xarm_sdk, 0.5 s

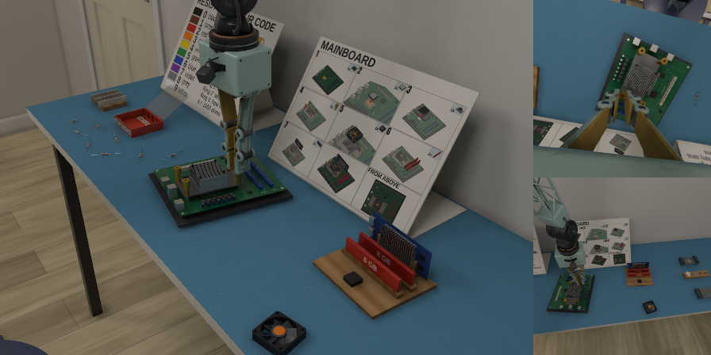R 624 -310 90, 1 1 -100, -4 100 1, 13. Camera 75 -1125 632, 52 68 -51, 79 -61 0
arm.set_servo_cartesian([624.4, -309.7, 90.2, 179.7, 0.3, -177.5])
arm.set_gripper_position(61)

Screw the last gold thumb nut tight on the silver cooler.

arm.set_servo_cartesian([624.4, -309.7, 90.3, 179.6, 0.3, -177.5])
arm.set_gripper_position(134)
